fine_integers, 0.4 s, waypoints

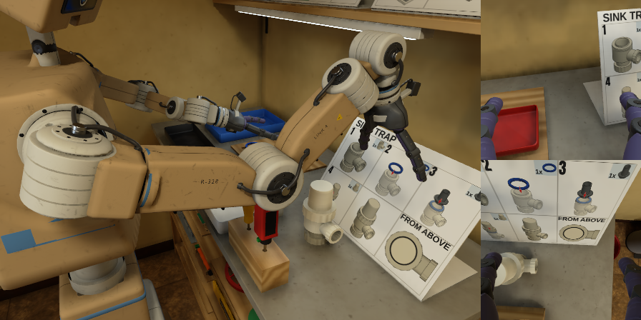R 601 -270 301, 37 0 -93, 0 -100 0, 126, tips 0 -74 146, 0 74 147. L 561 151 219, 92 -16 -35, -17 -98 0, 126, tips 0 75 146, 0 -74 147. Base. Camera 64 -690 624, 38 80 -47, 90 -43 -1
60051,-27000,30075,-30817,22,-5958,12610,0,-7448,14608,0,7373,14670,56132,15084,21857,24900,-2150,17312,12610,0,7452,14604,0,-7403,14657,0,0,0

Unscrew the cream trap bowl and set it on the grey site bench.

59944,-26983,30111,-30884,68,-6173,12610,0,-7436,14613,0,7360,14675,56038,15033,21906,24895,-2164,17337,12610,0,7457,14601,0,-7405,14655,1969,-43,-282
